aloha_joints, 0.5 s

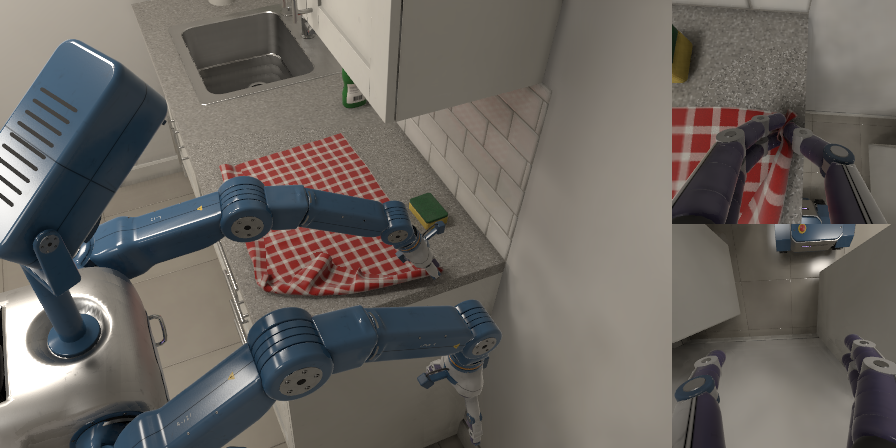R joints 131 0 65 0 -64 -90, 659 -225 1015, 0 0 -100, 0 100 0, 126, tips 0 -75 146, 12 74 147, -12 74 147. L joints 111 -10 47 -4 -35 105, 809 128 940, 49 2 -87, 2 -100 -1, 0, tips 0 7 146, 12 -6 147, -12 -7 147. Torso joints 717. Camera 253 -686 2095, 25 65 -72, 93 -38 -2
[1.945, -0.181, 0.812, -0.076, -0.613, 1.824, 0.00, 0.000, 0.007, 0.146, 0.012, -0.006, 0.147, -0.012, -0.007, 0.147, 2.279, 0.000, 1.137, 0.000, -1.125, -1.570, 1.00, 0.000, -0.075, 0.146, 0.012, 0.074, 0.147, -0.012, 0.074, 0.147, 0.717]

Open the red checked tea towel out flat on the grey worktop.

[1.947, -0.182, 0.818, -0.077, -0.610, 1.826, 0.30, 0.000, 0.029, 0.146, 0.012, -0.028, 0.147, -0.012, -0.028, 0.147, 2.279, -0.001, 1.136, 0.000, -1.126, -1.570, 1.00, 0.000, -0.075, 0.146, 0.012, 0.074, 0.147, -0.012, 0.074, 0.147, 0.717]
